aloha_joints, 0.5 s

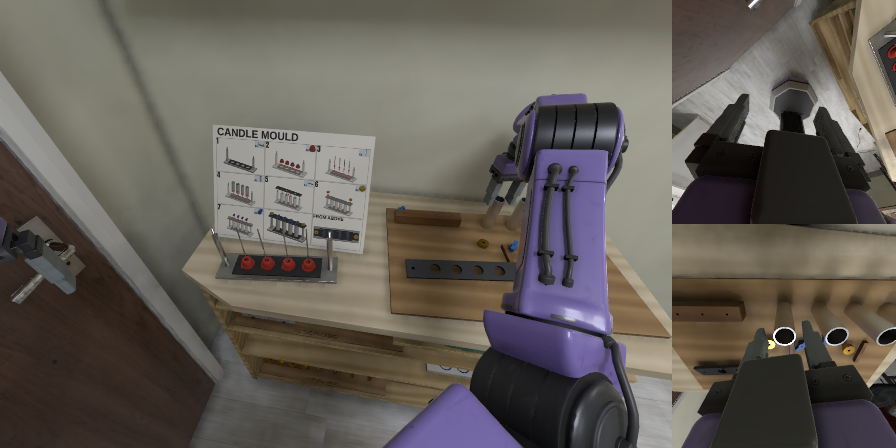R joints 138 40 -51 57 37 -82 -14, 363 -740 960, 0 0 -100, -48 -88 0, 50. L joints 158 14 23 90 5 -90 49, 511 186 1106, 0 0 -100, 0 -100 0, 94. Torso joints 705. Base. Head -34 43. Camera 119 -46 1426, 60 -41 -69, -56 -83 0
[2.754, 0.242, 0.401, 1.563, 0.089, -1.566, 0.862, 1.00, 2.409, 0.697, -0.895, 1.000, 0.654, -1.431, -0.236, 0.53, 0.705, 0.000, 0.000, 0.000, -0.595, 0.757]

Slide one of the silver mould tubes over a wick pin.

[2.754, 0.242, 0.401, 1.563, 0.089, -1.566, 0.862, 1.00, 2.387, 0.708, -0.881, 1.014, 0.646, -1.389, -0.257, 0.53, 0.705, 0.000, 0.000, 0.000, -0.594, 0.757]
